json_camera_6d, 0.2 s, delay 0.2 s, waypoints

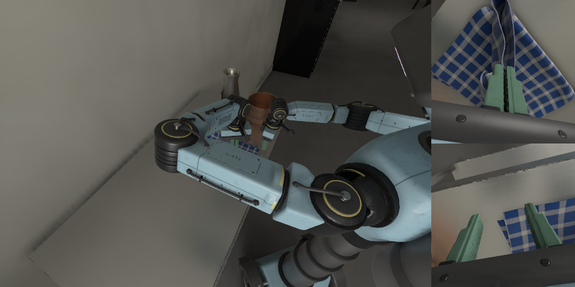R 243 0 933, -5 66 75, -46 65 -61, 55. L 75 18 799, 1 69 73, -100 7 -6, 2. Camera 743, -1 -68 -73
{"right": {"position": [0.243, 0.000, 0.933], "rotation": [0.885, 0.379, -0.272, -0.463, 0.647, -0.606], "gripper": 0.055}, "left": {"position": [0.075, 0.018, 0.799], "rotation": [0.092, 0.723, -0.684, -0.996, 0.070, -0.060], "gripper": 0.002}}

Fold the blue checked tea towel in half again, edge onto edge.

{"right": {"position": [0.226, 0.011, 0.934], "rotation": [0.883, 0.396, -0.251, -0.463, 0.648, -0.604], "gripper": 0.060}, "left": {"position": [0.059, 0.020, 0.792], "rotation": [0.014, 0.727, -0.687, -1.000, 0.013, -0.006], "gripper": 0.002}}
